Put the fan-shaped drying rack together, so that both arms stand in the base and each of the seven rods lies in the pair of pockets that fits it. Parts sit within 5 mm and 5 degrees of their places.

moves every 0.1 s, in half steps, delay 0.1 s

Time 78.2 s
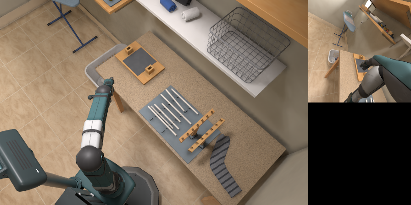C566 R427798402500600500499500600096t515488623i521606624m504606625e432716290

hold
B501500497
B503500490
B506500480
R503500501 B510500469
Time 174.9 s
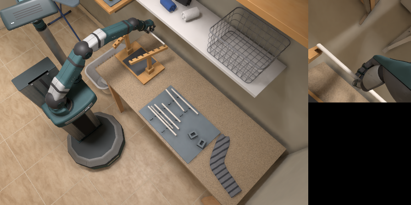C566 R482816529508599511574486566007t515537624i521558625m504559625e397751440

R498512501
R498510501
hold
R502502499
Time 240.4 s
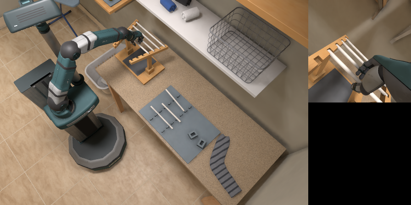C566 R461822510499600501570500571023t515527625i521567625m504565625e388734428

hold
Rm501503501
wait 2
R499496503m500503501
R499490503
R499482503
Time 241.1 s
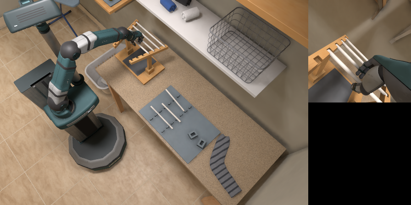C566 R461822509499600501570500571025t515527625i521567625m505567625e387734427

R500476500m500499500
R500472500
R500474500500500500500m500498500
R500478500
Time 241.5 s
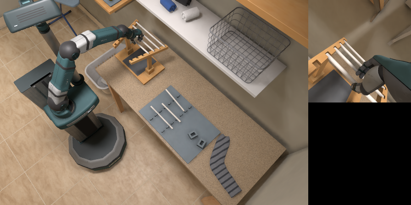C566 R461817510499600501570500571025t515527625i521567625m505568626e387733427

R499480498
R499488498
hold
hold
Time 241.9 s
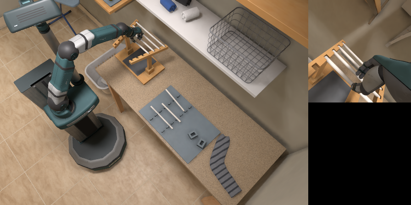C566 R461813510499600501570500571025t515527625i521567625m505567626e386732426

hold
B505500500
B514500500
B525500500
B534500500
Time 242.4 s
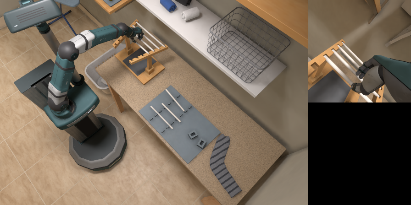C566 R462813508499600501570500571025t515527625i521567625m505567626e387732424

B543500500
B551500500
B558500500
B563500500
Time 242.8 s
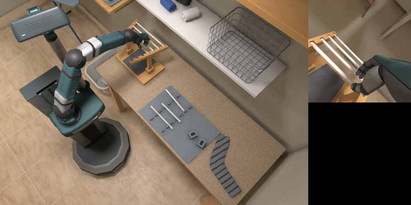C566 R473813495499600501570500571025t515527625i521567625m505567626e399732411

B568500500
B570500500
B571500500
B570500500
